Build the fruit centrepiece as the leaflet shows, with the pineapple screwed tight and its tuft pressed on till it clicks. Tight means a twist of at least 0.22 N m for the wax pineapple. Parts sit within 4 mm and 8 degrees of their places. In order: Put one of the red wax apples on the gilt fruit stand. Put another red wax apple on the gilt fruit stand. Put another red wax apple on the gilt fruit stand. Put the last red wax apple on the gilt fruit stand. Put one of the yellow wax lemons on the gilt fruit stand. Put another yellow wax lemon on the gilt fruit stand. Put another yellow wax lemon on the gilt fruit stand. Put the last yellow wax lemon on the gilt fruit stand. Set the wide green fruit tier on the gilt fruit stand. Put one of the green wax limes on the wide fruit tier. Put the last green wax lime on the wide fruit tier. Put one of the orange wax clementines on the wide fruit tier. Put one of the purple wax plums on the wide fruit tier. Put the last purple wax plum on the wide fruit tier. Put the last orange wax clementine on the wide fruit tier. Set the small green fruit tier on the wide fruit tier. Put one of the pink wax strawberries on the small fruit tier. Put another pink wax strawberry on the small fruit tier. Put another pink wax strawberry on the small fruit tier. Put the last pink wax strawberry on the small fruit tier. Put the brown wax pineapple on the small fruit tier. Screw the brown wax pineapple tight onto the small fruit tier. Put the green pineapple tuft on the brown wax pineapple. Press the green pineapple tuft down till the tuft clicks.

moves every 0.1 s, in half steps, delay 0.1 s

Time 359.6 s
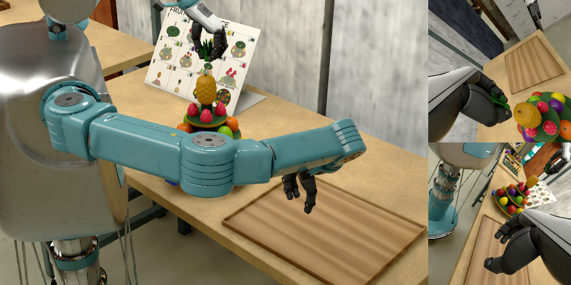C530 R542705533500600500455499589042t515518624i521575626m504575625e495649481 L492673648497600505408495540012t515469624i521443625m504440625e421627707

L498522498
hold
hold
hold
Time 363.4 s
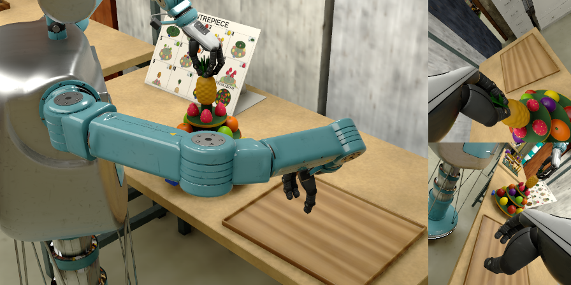C530 R542705533500600500455499589042t515518624i521575626m504575625e495649481 L491682647497600504409496540007t514466623i521448624m503441625e421630708

L504496502t501485495i499501499m501511495
Lt501486496i499501500
hold
L504496502500500500500t501487496
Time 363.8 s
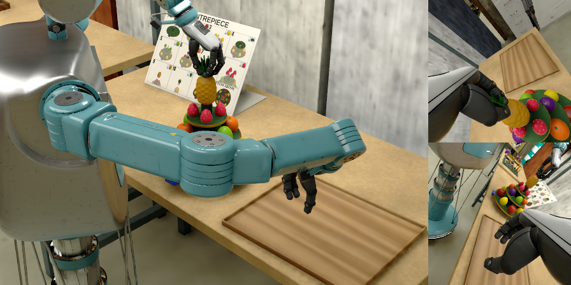C530 R542705533500600500455499589042t515518624i521575626m504575625e495649481 L491682647497600504409495540007t514466624i521448624m503440626e421630708

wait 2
L502494502
hold
L504492502
hold
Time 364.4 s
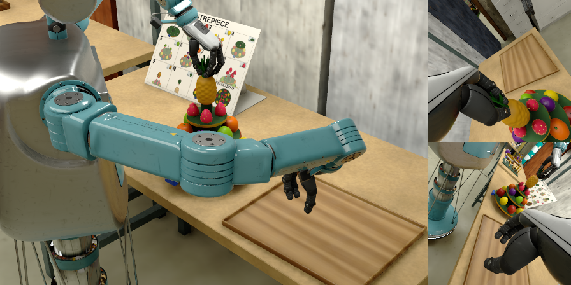C530 R542705533500600500455499589042t515518624i521575626m504575625e495649481 L491682647496600503409495541007t515466624i521447624m503440626e420630708

hold
hold
Lt498493498i500499500m501509495
hold
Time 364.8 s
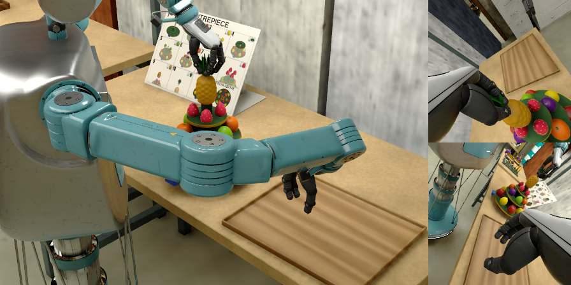C530 R542705533500600500455499589042t515518624i521575626m504575625e495649481 L491680647497600504409495540006t516465624i521447624m503441626e420629708

L500502500
L500504498i500501500
L498506498
hold
